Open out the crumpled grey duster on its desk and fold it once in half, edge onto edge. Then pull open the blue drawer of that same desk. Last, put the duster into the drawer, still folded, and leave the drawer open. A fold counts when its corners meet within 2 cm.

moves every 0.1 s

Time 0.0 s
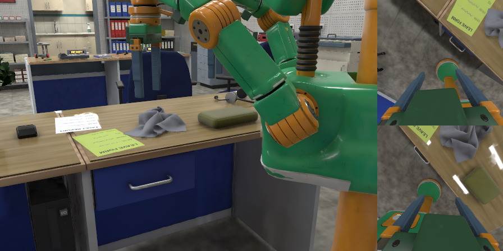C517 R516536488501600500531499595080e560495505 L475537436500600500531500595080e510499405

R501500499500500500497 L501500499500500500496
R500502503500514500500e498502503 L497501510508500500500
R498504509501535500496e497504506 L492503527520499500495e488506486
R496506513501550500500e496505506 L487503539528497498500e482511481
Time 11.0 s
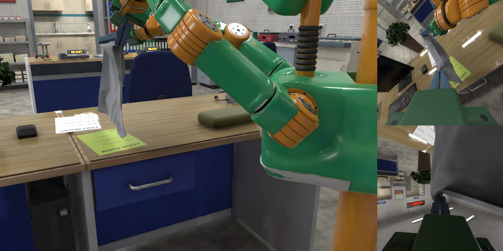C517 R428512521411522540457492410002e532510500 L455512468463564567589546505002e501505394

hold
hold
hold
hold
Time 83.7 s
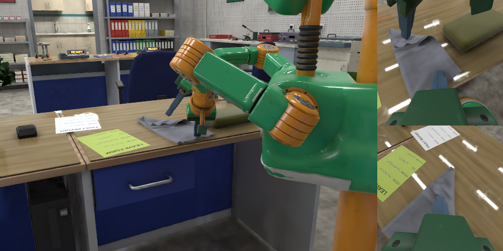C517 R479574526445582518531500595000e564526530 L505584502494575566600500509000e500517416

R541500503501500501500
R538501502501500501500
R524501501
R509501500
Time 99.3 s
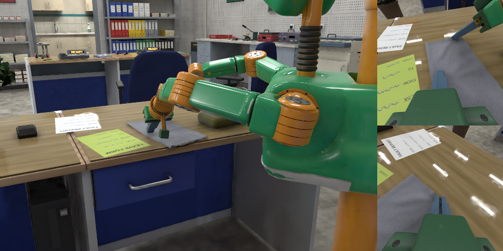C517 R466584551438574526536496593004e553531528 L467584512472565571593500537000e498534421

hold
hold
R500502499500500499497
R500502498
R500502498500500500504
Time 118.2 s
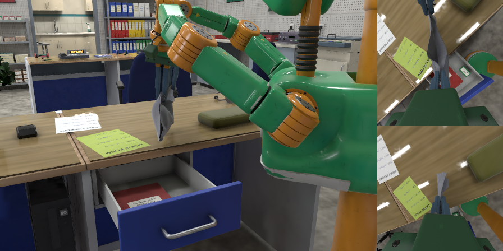C517 R484549507485598509598516487003e540508508 L479549467491596526596516476004e500510406

R517498469486524498500 L480498469491521506495e498499493
R517499468487524498500 L480499470492521506500e497501492
R516502465491525497500 L481503473495521505500
R515506461495526496500 L482506476497522504500
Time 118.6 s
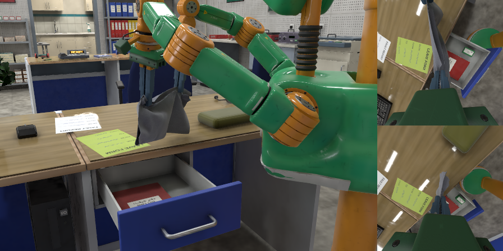C517 R490549494488599500587510452003e544506509 L470549456491597521582519447003e498510402

R513509459498526495500 L484509478499522503500
R513511458499526494500 L485511480500522502500
R513512457499526493500 L485512482500522502500
R513512457499526494500 L486512483500522502500
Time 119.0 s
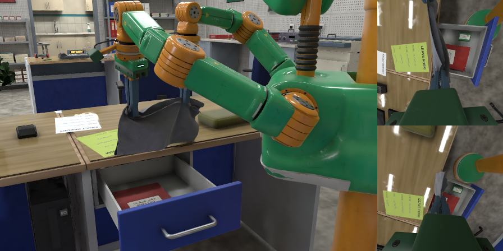C517 R495554476497600503563504423003e541502502 L463554448497597524560521423003e495515396

R513511457499526494500 L486511483501522502500
R513511460498525494500 L487510483501521502500
R508507475498516496500 L492507489500513501500
R504503490 L498503496499505501500
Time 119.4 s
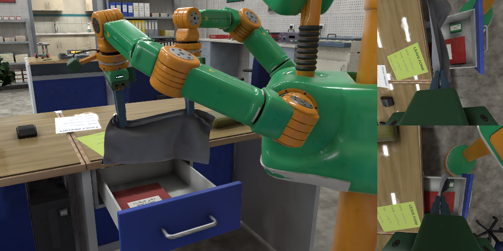C517 R498557463503600502540501408003e537500494 L459557443502597526540523411003e493519395

hold
hold
hold
hold
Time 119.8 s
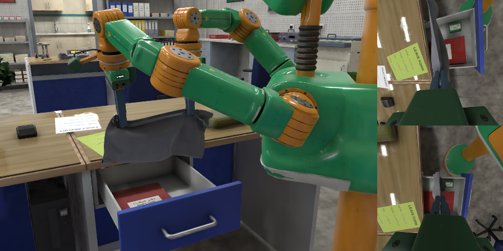C517 R498557463503600501539500408003e537501494 L459557443502597525540523411003e493519395

hold
hold
hold
hold
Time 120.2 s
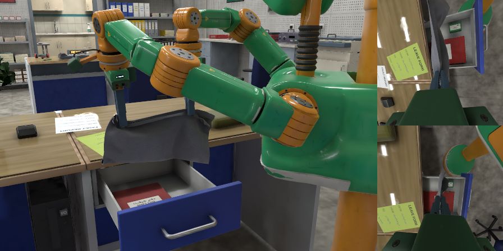C517 R498557463503600501539500408003e537501494 L459557443502597525540523411003e493519395

hold
hold
hold
hold
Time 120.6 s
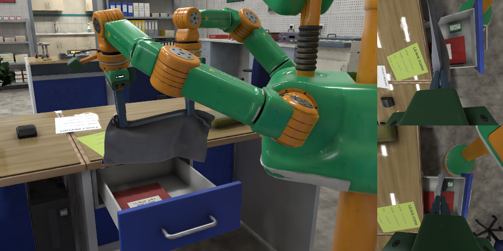C517 R498557463503600501539500408003e537501494 L459557443502597525540523411003e493519395

hold
hold
hold
hold
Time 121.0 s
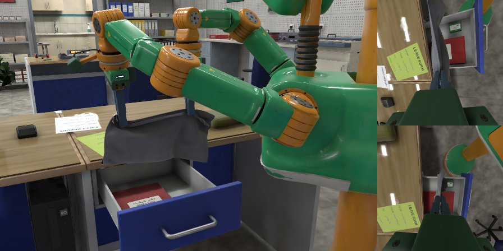C517 R498557463503600501539500408003e537501494 L459557443502597525540523411003e493519395

hold
hold
hold
hold
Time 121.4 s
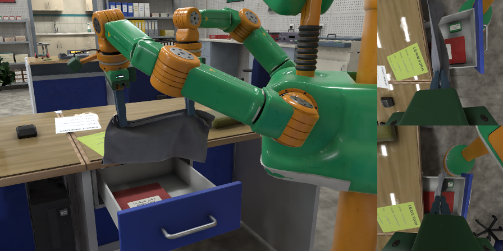C517 R498557463503600501539500408003e537501494 L459557443502597525540523411003e493519395

hold
hold
hold
hold
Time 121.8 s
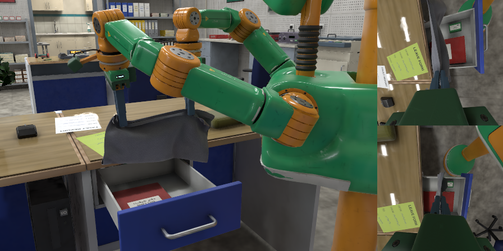C517 R498557463503600501539500408003e537501494 L459557443502597525540523411003e493519395

hold
hold
hold
hold
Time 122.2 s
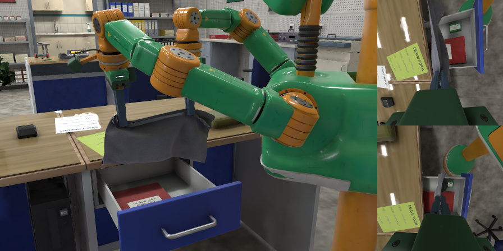C517 R498557463503600501539500408003e537501494 L459557443502597525540523411003e493519395

hold
hold
hold
hold
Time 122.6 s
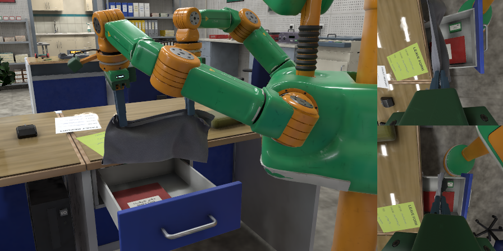C517 R498557463503600501539500408003e537501494 L459557443502597525540523411003e493519395

hold
hold
hold
hold
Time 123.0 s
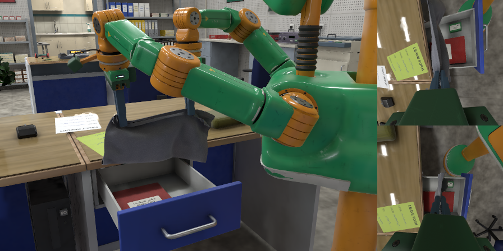C517 R498557463503600501539500408003e537501494 L459557443502597525540523411003e493519395

hold
hold
hold
R506502487 L504502487498500498500
R509504473 L509504473497501496500
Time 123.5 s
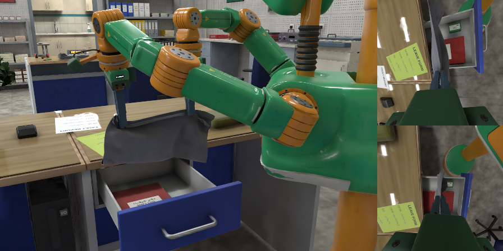C517 R499557461503600501539500408003e537500493 L459557442503597524540521411003e492519394

R510505466501501500500 L511504465496501494500
R510505466e497497477 L511505466496501493500e501501483
R509508469 L511508470496501493500
R508513473 L511513474497501493500
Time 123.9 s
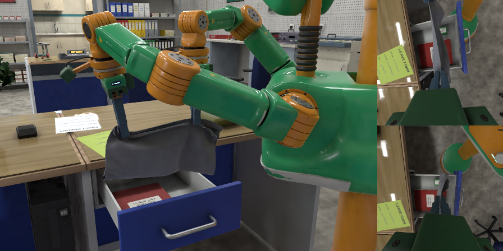C517 R502560447503600503538502408003e536499483 L463560427512597520540514409003e492520384

R507520478 L509520479499501491500
R506525483499501500500 L509525484500501490500
R509526491 L513525493500501490500
R513524498 L518524501500501491500
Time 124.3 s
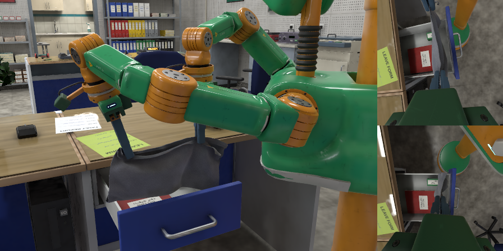C517 R505570440503600502538501407003e533501479 L467570421526595520540508409003e491527379

R515523504 L520523506500501491500
R513524506 L518523508500501492500
R506527505 L510527506
R500528502 L502529503499500499500
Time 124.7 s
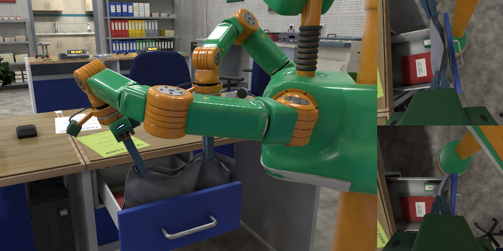C517 R509581441503600502538500407003e532502481 L473580423536591519539504408003e490533378

R499518501 L499518501
R500507501 L500506500
hold
hold
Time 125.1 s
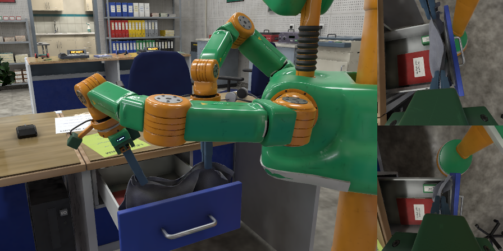C517 R509585441503600502538500408003e531504481 L473585423536591519540503408003e490535378

hold
hold
L501500502
R501500501
hold
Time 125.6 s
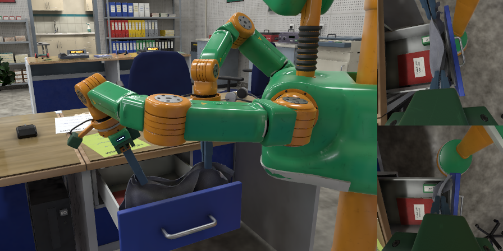C517 R509585441503600502538500407003e531504481 L473585424536591519539503408003e490535378

L501499501
hold
hold
hold
R505501506 L506502505
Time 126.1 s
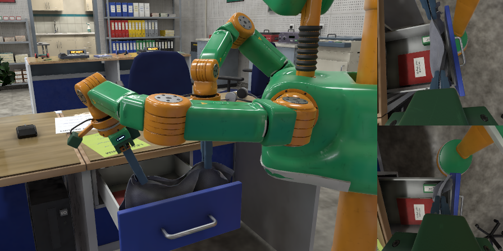C517 R509585442503600502538500407003e531504481 L473585424536591519539503408003e490535378

R507504510 L509504510e501499500
R504511510 L505510510
R497517507 L497516506499500501500
R492521504 L491522504499500502500
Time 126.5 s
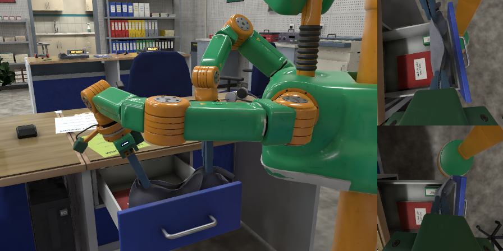C517 R509591445504600502538500408003e530505483 L473591427535592518539503408003e489536380

R488523504 L488524504499500504500
R487523507500501501500 L487523506498500505500
R486522510e491513498 L486522508497500506500
R485521512 L485521511497500507500
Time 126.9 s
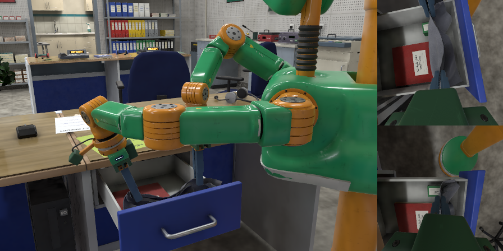C517 R503601448504600501537500407003e525510482 L467601430530594515539502408003e488540386

R485520513 L485520513497500508500
R485518515 L485517515497499509500
R485515518 L485515518498499510500
R485513521 L485513520499499511500
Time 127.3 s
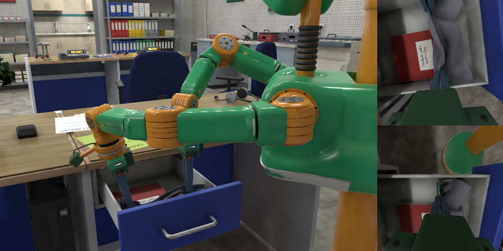C517 R497608455504600501538500407003e522517484 L461608437518598512539504408003e488543394

R487511521e496516516 L487511521500500512500
R493506514e497512512 L492506514501500508500
R498502505
hold
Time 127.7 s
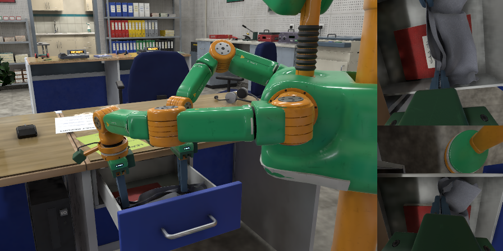C517 R494611460503600501538500407003e521521489 L458611442509599513539508408003e489544398

hold
hold
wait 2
L502500499
hold
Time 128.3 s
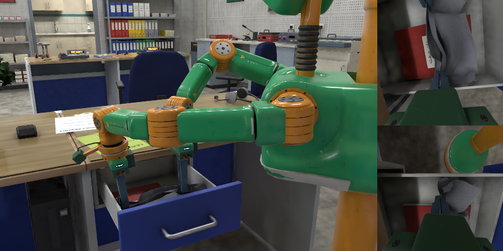C517 R494611459503600501538500407003e521521489 L458611441509599513539508408003e489544398

hold
hold
L501499500499500501510
L501499500500500501507
L502500500500500500500
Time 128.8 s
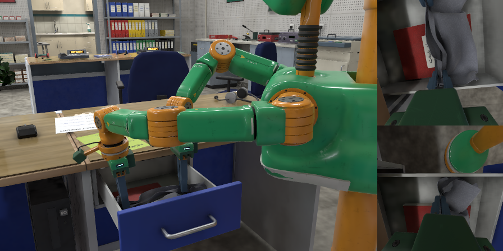C517 R494611459503600501538500407003e521521489 L458611441509599512539508408012e488544397

L502500499
hold
hold
L502499500500500500510
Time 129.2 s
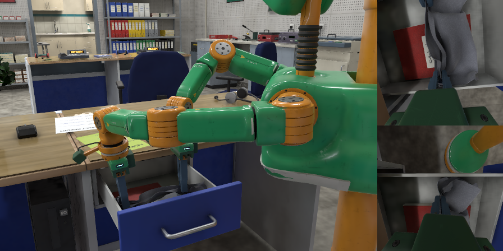C517 R494611459503600501538500407003e521521489 L458611441509599512539508408011e489544398

hold
L501500500
hold
L500497503
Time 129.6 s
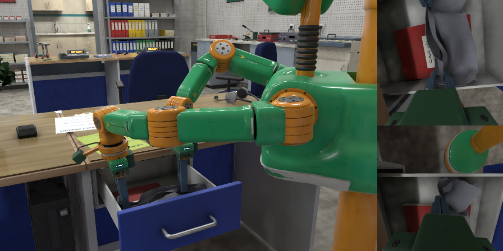C517 R494611459503600501538500407003e521521489 L458611441509599512539508408020e489544398

L497492508
L497482509498499502500
L500471504496497504500
L503464497494495505500
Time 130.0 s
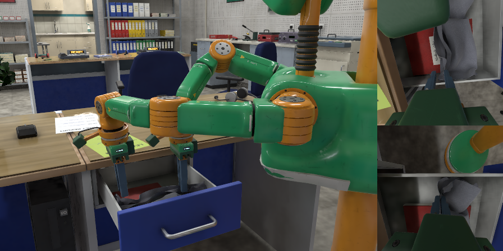C517 R494611460503600501538500407003e521521489 L456601444505600508541505409020e489540402

R500499500 L505462492494494504500e501473495
R497500500 L507465488495489502506e501475493
R494501500 L509468481496479499500
R492501499500500501509 L510473477498473497504
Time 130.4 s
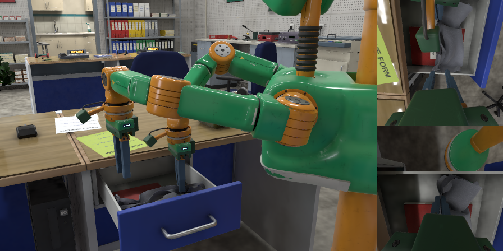C517 R492611460503600501538500407003e521522489 L459587438502600502560501420030e489530397

R492501499 L509477476500471497500
R494501499500500500510 L508482481503473499500
R497501500500500500508 L507488488506474500500
R500500500500500501507 L505492493509476502500
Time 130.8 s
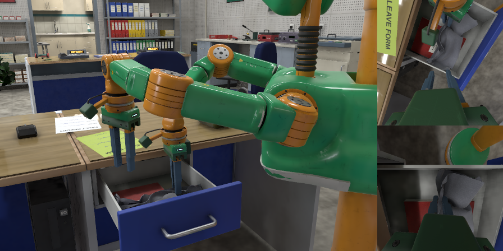C517 R489612459503600501538500407011e520524488 L461580431500600509586505449030e490526385

L504494495510477502500
R499497503 L504495496508482502500
R496493509 L503498498
R497485510
